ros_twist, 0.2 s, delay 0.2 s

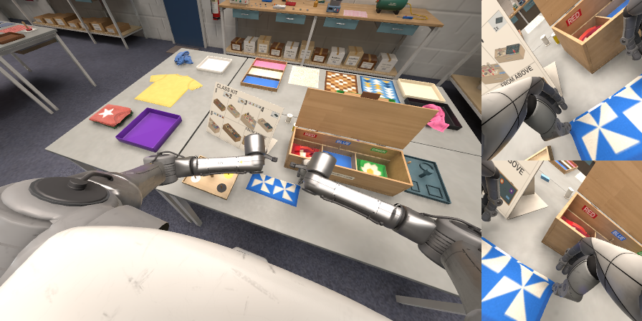R 571 -113 68, -19 1 -98, 98 -2 -19, 26, tips 15 29 134, 25 72 135, 7 72 135, -12 72 131. L 575 93 67, -19 0 -98, -98 3 19, 26, tips 15 -29 134, 25 -72 135, 7 -72 135, -11 -72 131. Base. Head 20 54. Camera 124 25 742, 54 20 -82, 34 -94 0

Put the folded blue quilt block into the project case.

right_twist: {linear: {x: 0.002, y: 0.002, z: 0.024}, angular: {x: 0.02, y: -0.04, z: -0.01}}
right_gripper: {position: 0.027}
right_thumb: {thumb_x: 0.000, thumb_y: 0.000, thumb_z: 0.000}
right_index: {index_x: 0.000, index_y: 0.000, index_z: 0.000}
right_middle: {middle_x: 0.000, middle_y: 0.000, middle_z: 0.000}
right_ring: {ring_x: 0.000, ring_y: 0.000, ring_z: 0.000}
left_twist: {linear: {x: -0.003, y: 0.003, z: 0.024}, angular: {x: 0.00, y: 0.00, z: 0.00}}
left_gripper: {position: 0.026}
left_thumb: {thumb_x: 0.000, thumb_y: 0.000, thumb_z: 0.000}
left_index: {index_x: 0.000, index_y: 0.000, index_z: 0.000}
left_middle: {middle_x: 0.000, middle_y: 0.000, middle_z: 0.000}
left_ring: {ring_x: 0.000, ring_y: 0.000, ring_z: 0.000}
cmd_vel: {linear: {x: 0.000, y: 0.000}, angular: {z: 0.00}}
head: {pan: 0.00, tilt: 0.00}
